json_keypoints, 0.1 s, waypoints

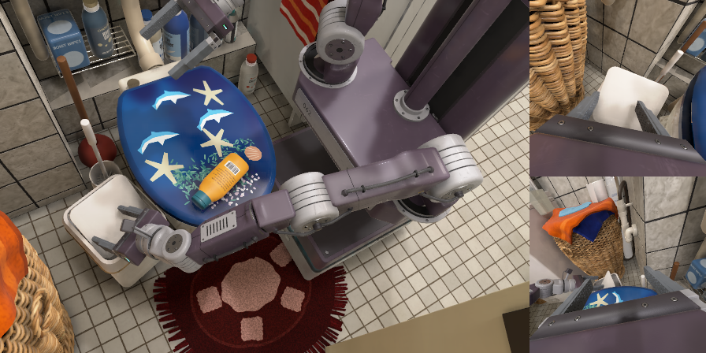R 443 -286 661, 86 9 -50, 7 -100 -5, 110. L 665 -99 374, 39 -67 -63, -86 -51 -1, 78. Camera 654 297 1361, -33 -32 -89, -86 49 15
{"right": {"points": [339.8, -296.9, 720.4, 438.4, -221.2, 664.2, 448.1, -350.6, 657.0]}, "left": {"points": [617.7, -18.9, 450.3, 622.6, -123.7, 374.0, 707.4, -73.9, 374.5]}}

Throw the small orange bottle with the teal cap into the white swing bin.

{"right": {"points": [339.6, -297.5, 720.7, 438.3, -221.8, 664.5, 448.0, -351.2, 657.4]}, "left": {"points": [617.1, -18.6, 450.5, 621.9, -123.7, 374.7, 706.6, -73.9, 374.6]}}
